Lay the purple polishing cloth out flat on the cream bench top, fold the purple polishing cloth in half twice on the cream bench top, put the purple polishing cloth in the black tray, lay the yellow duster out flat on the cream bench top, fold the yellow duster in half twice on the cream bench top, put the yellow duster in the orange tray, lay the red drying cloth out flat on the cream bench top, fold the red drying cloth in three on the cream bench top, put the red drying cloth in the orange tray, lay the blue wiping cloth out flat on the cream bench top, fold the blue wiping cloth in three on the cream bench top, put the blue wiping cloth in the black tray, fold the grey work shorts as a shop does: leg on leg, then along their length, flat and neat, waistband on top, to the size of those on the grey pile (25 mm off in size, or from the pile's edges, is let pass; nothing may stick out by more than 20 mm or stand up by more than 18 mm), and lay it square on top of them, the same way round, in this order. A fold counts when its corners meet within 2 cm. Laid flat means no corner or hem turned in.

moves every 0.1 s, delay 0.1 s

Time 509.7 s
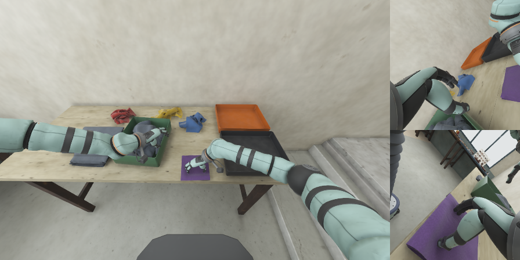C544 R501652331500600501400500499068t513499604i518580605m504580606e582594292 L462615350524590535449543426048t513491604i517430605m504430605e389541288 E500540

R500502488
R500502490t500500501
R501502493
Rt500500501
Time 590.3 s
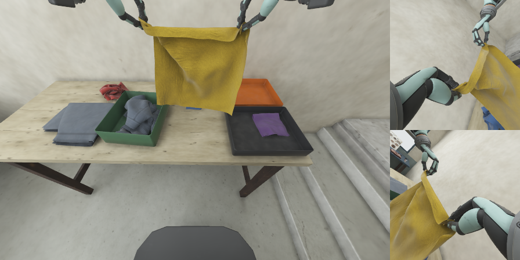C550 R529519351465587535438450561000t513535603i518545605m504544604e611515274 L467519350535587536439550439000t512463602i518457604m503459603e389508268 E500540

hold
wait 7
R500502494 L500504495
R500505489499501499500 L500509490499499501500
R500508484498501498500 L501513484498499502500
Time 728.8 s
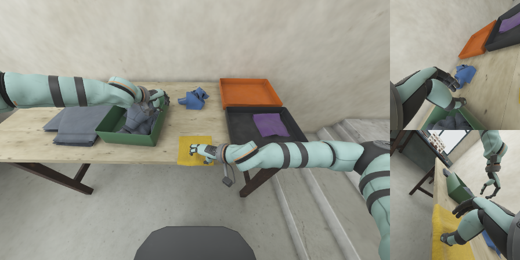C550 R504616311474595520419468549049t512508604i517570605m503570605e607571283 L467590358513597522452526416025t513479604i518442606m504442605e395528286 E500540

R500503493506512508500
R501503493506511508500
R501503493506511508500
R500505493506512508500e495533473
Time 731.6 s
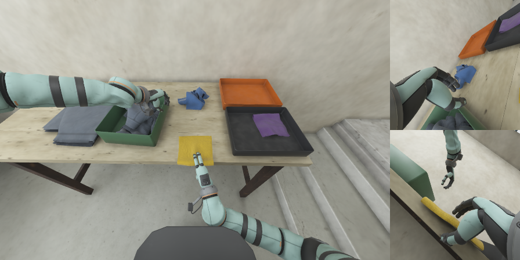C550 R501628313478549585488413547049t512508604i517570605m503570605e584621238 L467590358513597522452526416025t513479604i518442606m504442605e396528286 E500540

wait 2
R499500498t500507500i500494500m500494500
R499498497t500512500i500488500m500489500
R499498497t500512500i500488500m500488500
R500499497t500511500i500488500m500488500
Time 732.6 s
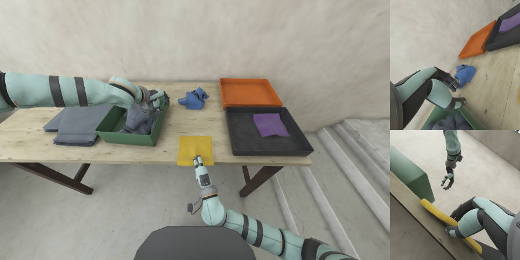C550 R501626311479549584487413548013t512526604i517552605m503552605e584622238 L467590358513597522452526416025t513479604i518442606m504442605e396528286 E500540

R499498497t501502499i500497499m500498499
R499498496t501507498i500494498m500497499
Rt501510497i500492498m500496499
hold
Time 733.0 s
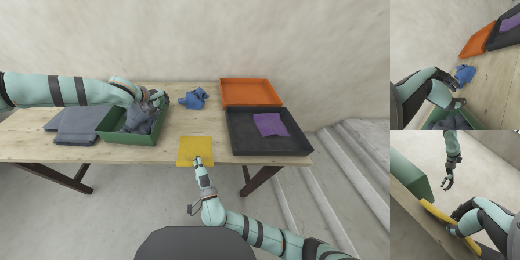C550 R501625310479549584487413547007t513529604i517549605m503549605e584621238 L467590358513597522452526416025t513479604i518442606m504442605e396528286 E500540

Rm500498499
Rt500504499
Rt500502500i500497499m500499500
Rt500505498i500495498m500498499
Rt500507498i500494498m500497499
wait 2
Ri499494498
hold
Rt500507498
hold
Rm500497499
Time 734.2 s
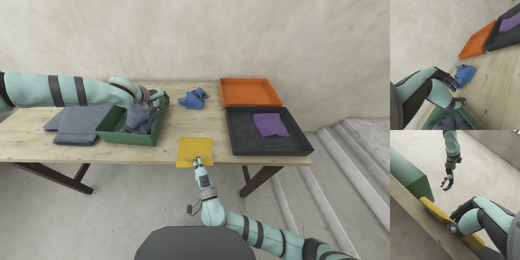C550 R501625310479549585487413547001t513532604i518546605m503546604e584621238 L467590358513597522452526416025t513479604i518442606m504442605e396528286 E500540

R501499500499500500500
R501495502497500500500
R501491504496499499500t501508497
R501487505495499498500
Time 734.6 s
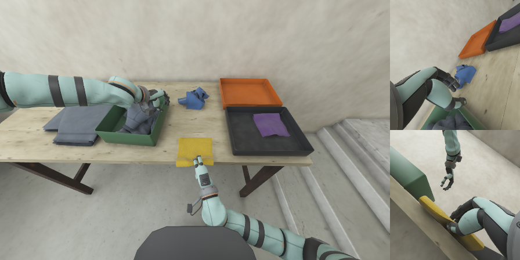C550 R501623311479552583487414550001t513532604i518546605m503546604e584621238 L467590358513597522452526416025t513479604i518442606m504442605e396528286 E500540

R501484506494499498500
R502484507493499499500
R502484506493499499500
R502483506494499498500e499497513
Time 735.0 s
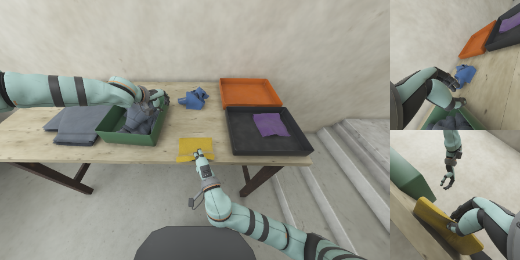C550 R502616314479560577484420558001t513532603i518546605m503546604e584621241 L467590358513597522452526416025t513479604i518442606m504442605e396528286 E500540

R501483507493499498500
R501483508492499498500
R501482511491500498500
R501481513489500497500
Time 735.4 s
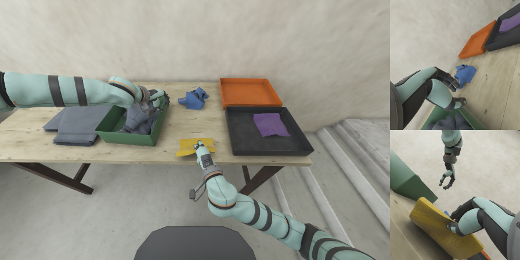C550 R502609317480570569480428567001t513532603i518546605m503546604e583620246 L467590358513597522452526416025t513479604i518442606m504442605e395528286 E500540

R501481514488499496500e484495524
R502481514488499496500
R503482514488500497500
R502482514488500496500
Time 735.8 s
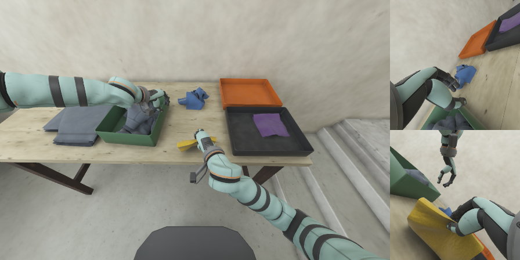C550 R503601324484582555476443578001t513532603i518546605m503546604e576618256 L467590358513597522452526416025t513479604i518442606m504442605e396528286 E500540

R502481514488500496500e476489528
R503481515488500497500e481483533
R505482516488500497500e486480533
R509482517489501497500e491479531
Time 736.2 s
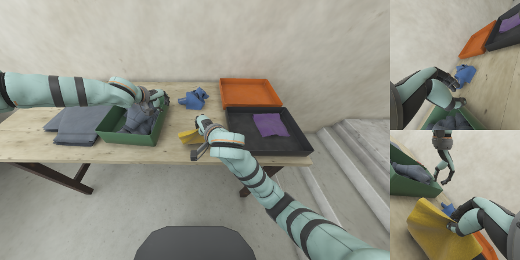C550 R504593330488591539473460587001t513532603i518546605m503546604e566614267 L467590358513597522452526416025t513479604i518442606m504442605e396528286 E500540

R512483517491502497500e497477528
R514484517492502497500e502477526
R515484517491502498500e499478523
R515485517491503498500
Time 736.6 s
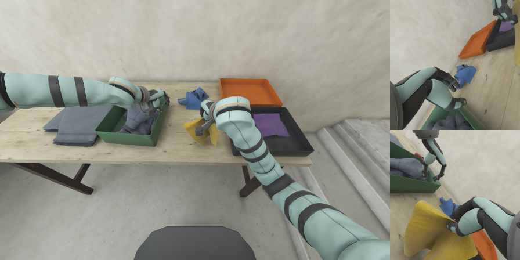C550 R510585338493597525474474593001t513532603i518546605m503546604e564604280 L467590358513597522452526416025t513479604i518442606m504442605e396528286 E500540

R514485517492503498500
R514484517492503497500e497477519
R516485517492503497500e507473520
R519487515493502498500
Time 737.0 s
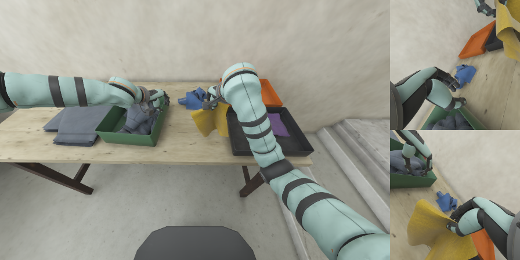C550 R516579345497599512477488597001t513532603i518546605m503546604e562595288 L467590358513597522452526416025t513479604i518442606m504442605e396528286 E500540

R523491513495503499500
R526495512498503500500
R528498511499503500500
R529499509499503499500
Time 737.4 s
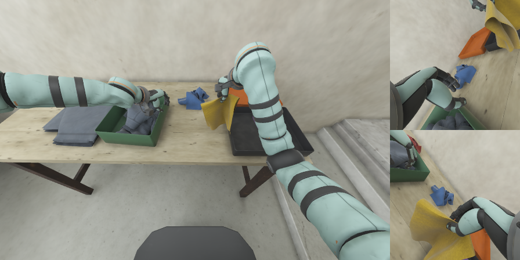C550 R526575352499600505481495598001t513532603i518546605m503546604e566588292 L467590358513597522452526416025t513479604i518442606m504442605e396528285 E500540

R529499508499503499500
R529498508499503500500
R528498509499503500500
R527499509499502500500
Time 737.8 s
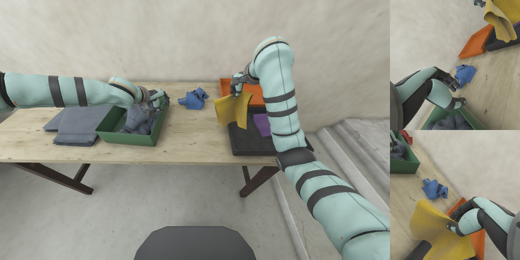C550 R539574356499600503485497599001t513532603i518546605m503546604e572586292 L467590358513597522452526416025t513479604i518442606m504442605e395528285 E500540

R528499508499502499500
R528499508499503499500
R528499508499503500500
R528498508499503500500
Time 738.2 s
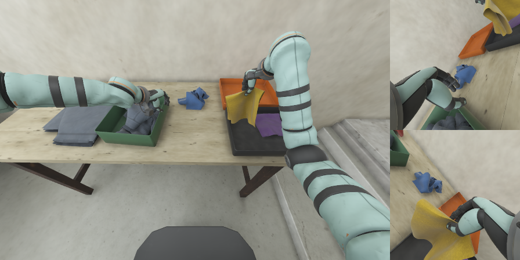C550 R551574360500600501489499599001t513532603i518546605m503546604e578584292 L467590358513597522452526416025t513479604i518442606m504442605e395528285 E500540

R524498508
R519499506500502499500
R511500503
hold
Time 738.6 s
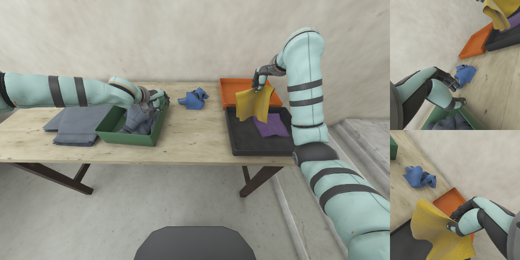C550 R561573364500600499492501600001t513532603i518546605m503546604e582581292 L466590358513597522452526416025t513479604i518442606m504442605e395528285 E500540

hold
hold
hold
hold
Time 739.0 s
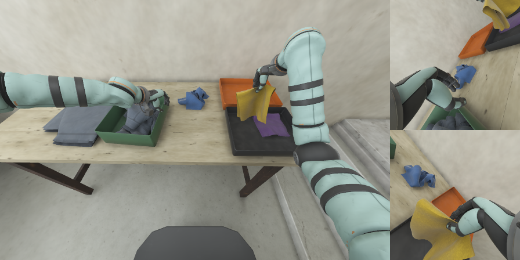C550 R561573364500600500492500600001t513532603i518546605m503546604e583581292 L467590358513597522452526416025t513479604i518442606m504442605e395528285 E500540

B504499500
B514495500
B527491500
B538488500
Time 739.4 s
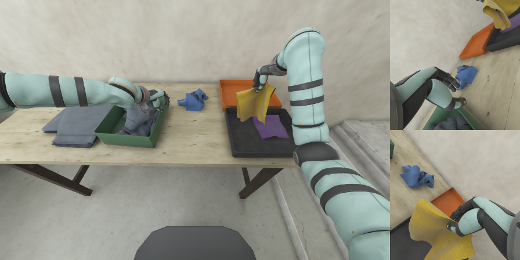C550 R562572365501600500492500600001t513532603i518546605m503546604e583581293 L467590359513596523452526416025t513479604i518442606m504442605e396528286 E500540

B545486499
B550484499
B552484500
B551484500
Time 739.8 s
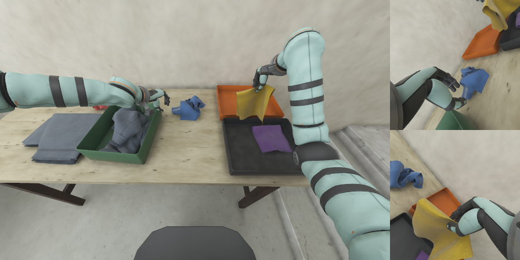C550 R561573364500600500492500600001t513532603i518546605m503546604e582581290 L467590358513597522452526416025t513479604i518442606m504442605e395528283 E500540

B546485500
B538488500
R500499496500500500500 B527492499
B514495500
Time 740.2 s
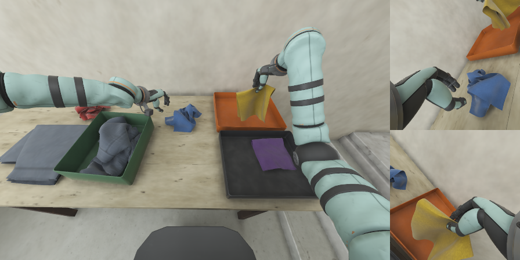C551 R561573363500600499492501600001t513532603i518546605m503546604e582581289 L466591357513597522452525416025t513479604i518442606m504442605e394528282 E500540

hold
R499497495
hold
hold
